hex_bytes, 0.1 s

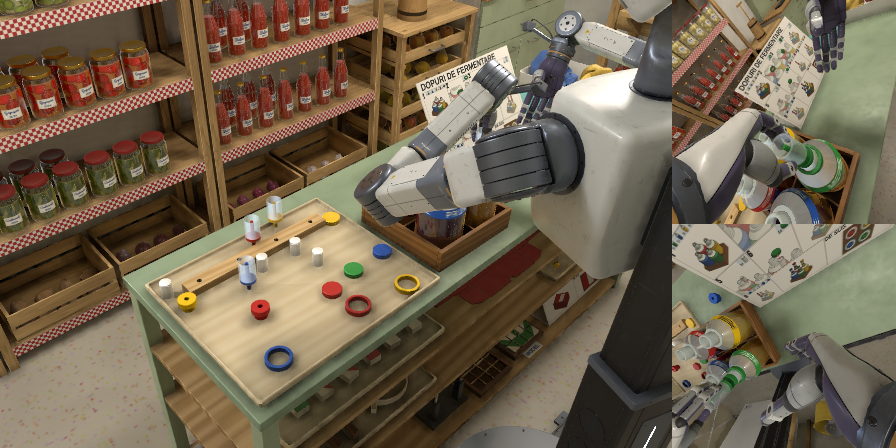R 489 693 1407, -48 33 -81, -1 92 39, 96, tips 15 -12 123, 21 106 124, 4 106 125, -13 107 122, -28 104 102. L 341 708 1259, 5 100 2, 4 2 -100, 27, tips 15 -24 124, 23 -68 125, 6 -63 125, -10 -43 56, -22 -42 51. Base. Camera 963, 0 61 80, 100 0 0

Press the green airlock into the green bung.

800800800800800800000800800800800800800800800800800800800800800800800800800800800800DFE7E794C89382073585380B77F83F800800800800800800800800800
